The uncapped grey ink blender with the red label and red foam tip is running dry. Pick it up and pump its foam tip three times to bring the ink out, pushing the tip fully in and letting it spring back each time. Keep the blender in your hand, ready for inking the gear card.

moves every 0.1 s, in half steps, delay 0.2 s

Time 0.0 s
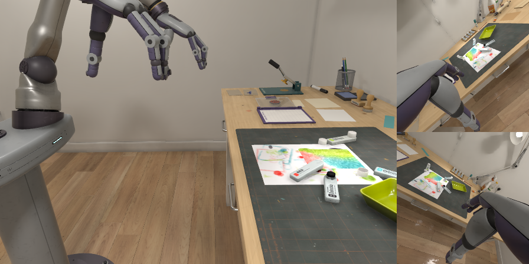C523 R472522360500600500598500482105t516488636i528615637m505616638r482616634 L488534457501600500402501518106t517512636i528385637m506384638r482384634

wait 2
Rr501490502
Rr504459498
Rr506431479
Rr505430459
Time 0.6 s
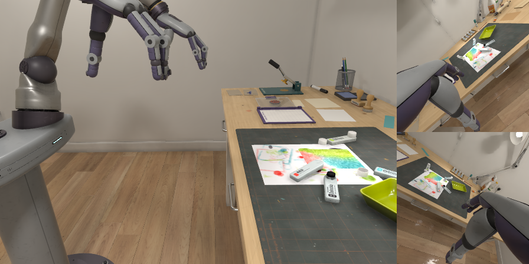C523 R472522360500600500598500482105t516488636i528615637m506616638r483611635 L488534457501600500402501518106t517512636i528385637m506384638r482384634

Rr503457464
Rr501481473
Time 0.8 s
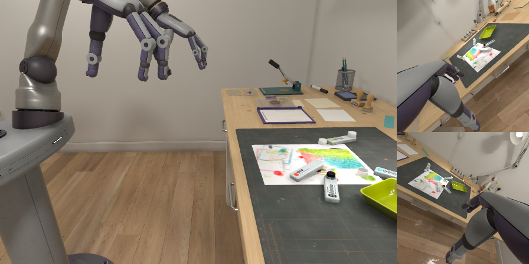C523 R472522360500600500598500482105t516488636i528615637m506616638r487562626 L488534457501600500402501518106t517512636i528385637m505384638r482384634

Rr500494487
Rr500497492
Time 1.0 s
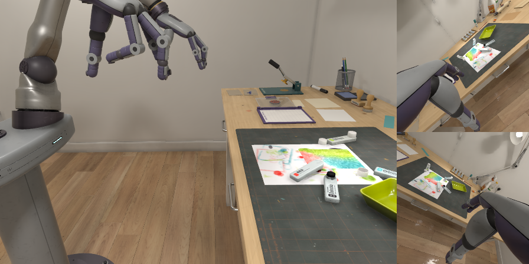C523 R472522360500600500598500482105t516488636i528615637m505616638r489535599 L488534457501600500402501518106t517512636i528385637m506384638r482384634

R514502501502504498500t500506501i499494501m500494500r500499496
R539502501503510495500t500511501i499489501m500488500
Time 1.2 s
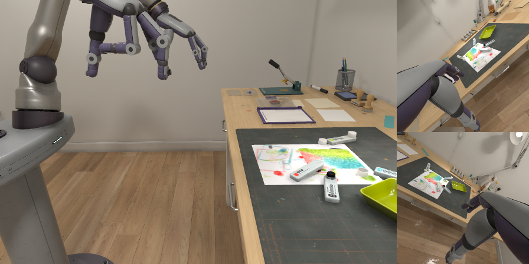C523 R472522360500600500598500482105t516488636i528615637m506616638r489531591 L488534457501600500402501518106t517512636i528385637m505384638r482384634

R565506502505516493500t500512501i499488500m500488500
R584512504506520489500t500512500i499490500m500488500
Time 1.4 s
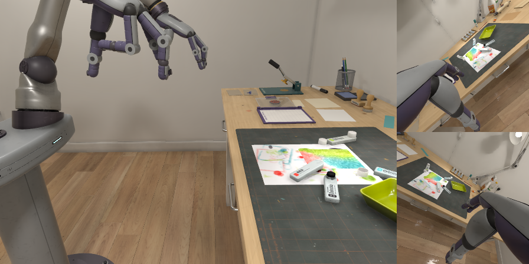C523 R475522360501600501598499480105t517491636i528611638m505613638r489531589 L488534457501600500402501518106t517512636i528385637m505384638r482384634

R597518506508522486500t500511500i499490500m500488500
R599522508508522486500t500512500i499489500m500488500
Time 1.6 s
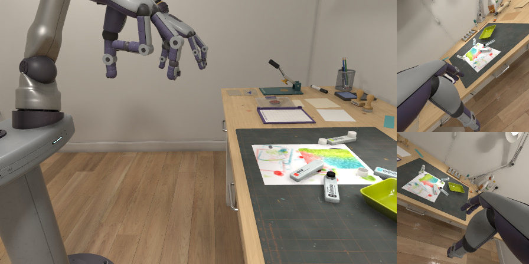C523 R483523360504600503596497473088t517499637i527603638m506604638r489531588 L488534457501600500402501518106t517512636i528385637m506384638r482384634

R597526508508524486500t500512500i499490500m500488500
R595528508509524484500t500511500i499490500m500488500
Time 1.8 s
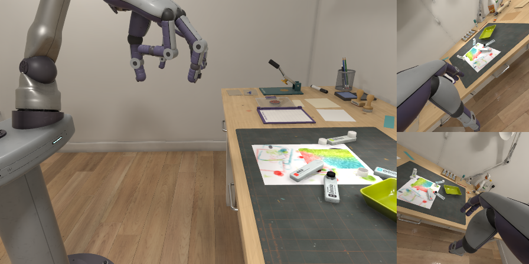C523 R494525361509599506593494465075t517506637i527597638m506597638r489531588 L488534457501600500402501518106t517512636i528385637m505384638r482384634

R596534510511522482500t500510500i499489500m500488500
R594538513511520482500t500509500i499494500m500495500
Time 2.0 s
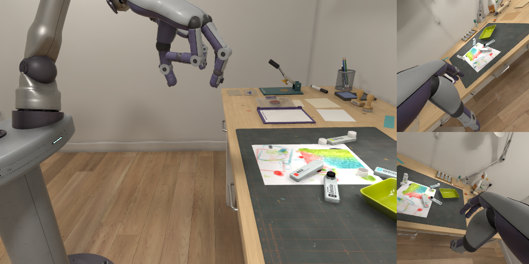C523 R504528362514599508590491456061t517513637i526591638m506590638r489531588 L488534457501600500402501518106t517512636i528385637m505384638r482384634

R593542517511520482500t500502500i499494500m500496500
R589546518513520481500t500503500
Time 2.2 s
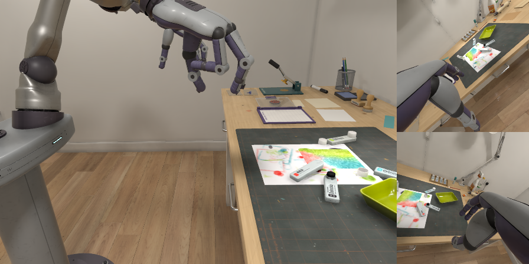C523 R515532363521597511585487449048t517519637i525584638m506582638r489531588 L488534457501600500402501518106t517512636i528385637m505384638r482384634

R585554519512520479500i500496499m500497499
R581558521514520479500t500509498i499494498m500494498r500499496
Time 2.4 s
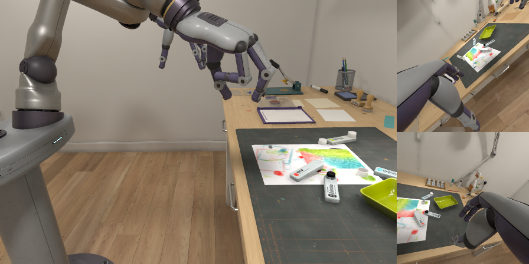C523 R525537365527595513580485442043t517521637i525582638m505581638r489531588 L488534457501600500402501518106t517512636i528385637m505384638r482384634

R578564524516520479500t500502500i500498500m500499500r500500499
R574568525516518479500i500501500m500501500r500500501
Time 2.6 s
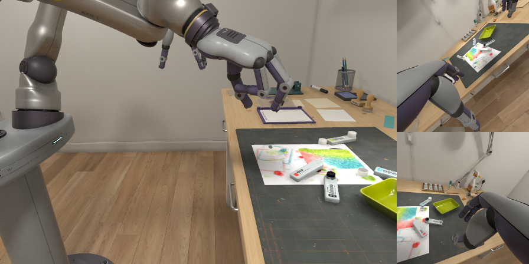C523 R534543368535592515574483435040t517523637i525579638m505579638r489531588 L488534457501600500402501518106t517512636i528385637m506384638r482384634

R568574528518516478500t500497501m500503501
R563580531518516478500t500498500i500502500r500500501
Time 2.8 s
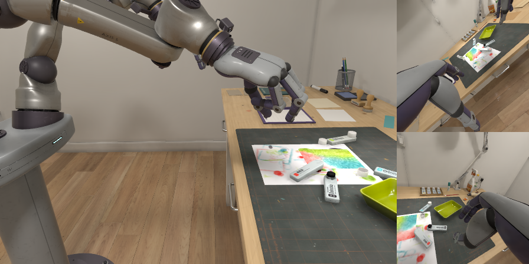C523 R543550370543589518568482429034t517526636i525577637m505577637r489530586 L488534457501600500402501518106t517512636i528385637m506384638r482384634

R553580531519516480500
R540574529517512481500
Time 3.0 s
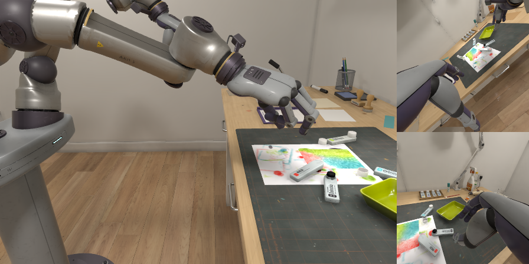C523 R550558373550584521562482424038t517524637i525579638m506579637r489531588 L488534457501600500402501518106t517512636i528385637m506384638r482384634

R529558523513508485500
R520546519512506490500
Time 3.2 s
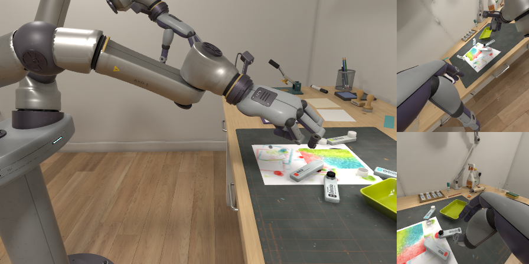C523 R555566377557579524557483419039t517523637i525580638m506579638r489531588 L488534457501600500402501518106t517512636i528385637m506384638r482384634

R510524512507504493500
R505510503
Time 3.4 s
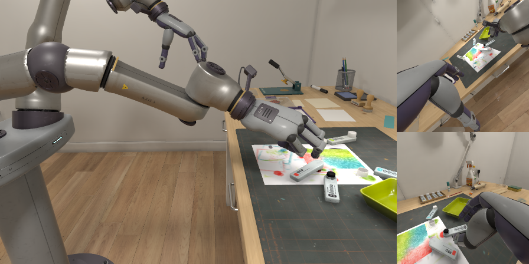C523 R558572380561575526554485417040t516523637i525580638m505579638r489531588 L488534457501600500402501518106t517512636i528385637m506384638r482384634

hold
hold
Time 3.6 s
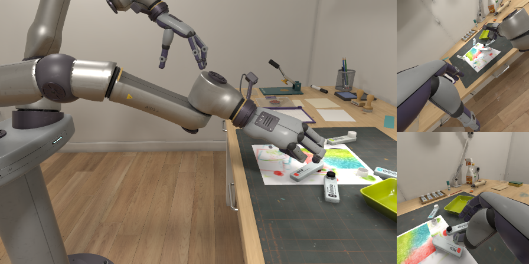C523 R559574380563573526553485416040t516523637i525580638m506579638r489531588 L488534457501600500402501518106t517512636i528385637m505384638r482384634

R498502502
R496510513
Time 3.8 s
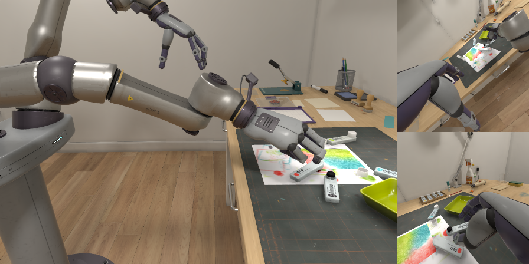C523 R559574380563573526552485416040t516523637i525580638m506579638r489531588 L488534457501600500402501518106t517512636i528385637m506384638r482384634

R495520525
R495532529
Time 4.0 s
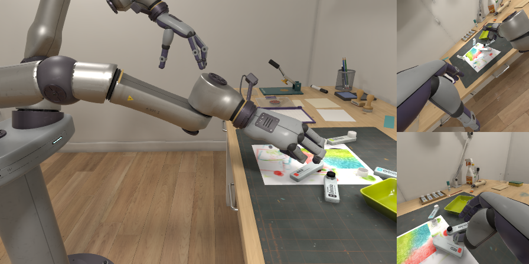C523 R559574381563573526552485416040t516523637i525580638m505579638r489531588 L488534457501600500402501518106t517512636i528385637m505384638r482384634

R497542525500498500500
R497546517
